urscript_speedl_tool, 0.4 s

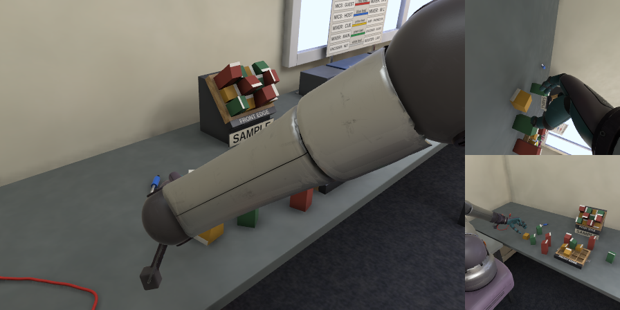R -64 428 589, 52 58 63, -78 2 62, 63, tips 15 8 124, 24 86 126, 6 86 126, -10 41 66, -21 39 59. Base. Camera 502, 0 46 89, 100 0 0

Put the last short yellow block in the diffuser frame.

speedl(in_tool([0.005, 0.001, 0.006, 0.00, 0.01, 0.03]), a=5)
rq_move(89)
set_thumb([0.000, 0.000, 0.000])
set_index([0.000, 0.000, 0.000])
set_middle([0.000, 0.000, 0.000])
set_ring([0.000, 0.000, 0.000])
set_little([0.000, 0.000, 0.000])
set_base([0.000, 0.000, 0.000])
